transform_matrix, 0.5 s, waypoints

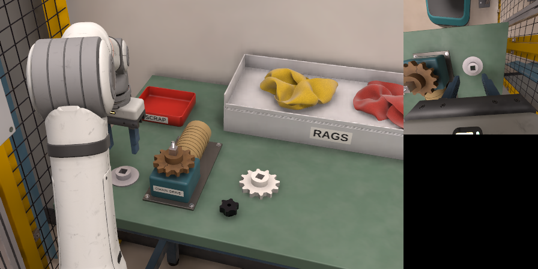R 501 259 947, 2 1 -100, -16 99 1, 52. Camera -199 -291 1612, 72 36 -59, 44 -90 -2
matrix: -0.987 -0.158 0.024 0.501 -0.157 0.988 0.010 0.259 -0.025 0.006 -1.000 0.947; gripper: 0.052

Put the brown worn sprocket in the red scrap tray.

matrix: -0.953 -0.159 0.260 0.508 -0.152 0.987 0.046 0.177 -0.264 0.004 -0.965 1.011
